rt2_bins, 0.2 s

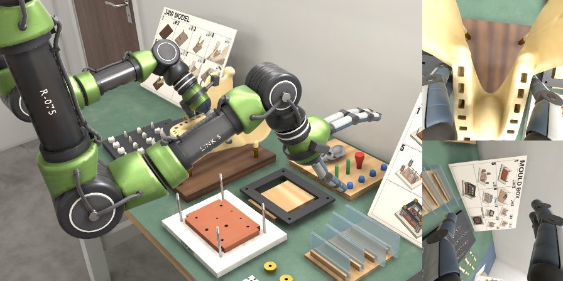R 586 -335 261, 86 -18 -48, 49 -1 87, 126, tips 0 -75 146, 12 74 147, -12 74 147. L 586 158 114, 36 2 -93, 1 -100 -2, 117, tips 0 67 146, 12 -70 147, -12 -64 147. Base. Camera -93 -938 809, 45 74 -49, 82 -57 -10

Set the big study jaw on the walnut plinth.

0 128 128 128 128 128 128 0 128 128 128 128 128 128 128 128 128 128 128 131 128 128 128 48 128 128 128 128 128 128 128 128 128 128 128 128
